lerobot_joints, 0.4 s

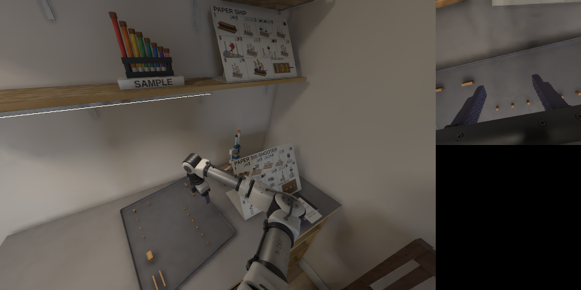R joints 41 79 -86 105 72 -100 -66, 744 75 103, 10 -12 -99, -78 -63 0, 76. Torso joints 678. Base. Head 0 31. Camera 260 0 692, 85 0 -52, 0 -100 0
{"j1.pos": 40.8, "j2.pos": 78.7, "j3.pos": -86.4, "j4.pos": 105.2, "j5.pos": 71.7, "j6.pos": -99.8, "j7.pos": -66.4, "grip.pos": 70, "t1.pos": 677.9, "forward.pos": 0.0, "left.pos": 0.0, "turn_left.pos": 0.0, "pan.pos": -0.1, "tilt.pos": 31.4}

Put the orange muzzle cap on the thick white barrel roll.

{"j1.pos": 41.9, "j2.pos": 85.1, "j3.pos": -86.5, "j4.pos": 109.7, "j5.pos": 78.9, "j6.pos": -99.1, "j7.pos": -62.2, "grip.pos": 70, "t1.pos": 677.2, "forward.pos": 0.0, "left.pos": 0.0, "turn_left.pos": 0.0, "pan.pos": 0.0, "tilt.pos": 31.3}
